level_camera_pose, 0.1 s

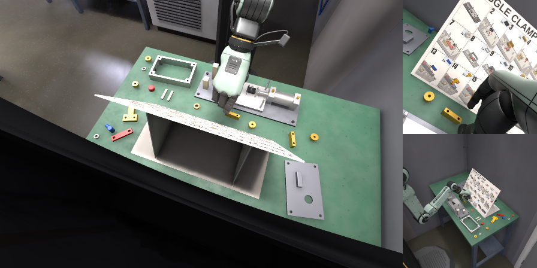R 85 515 335, 0 100 0, -42 0 -91, 19, tips 20 30 149, 20 85 150, 8 52 89, -13 48 80. Base. Camera 1405, -1 92 40, 100 1 0
R521629334500600500458500409019t500500500i500500500m500500500r500500500 B500500500

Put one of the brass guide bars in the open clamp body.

R521631333500600500458500409015t500503500i500494500m500500499
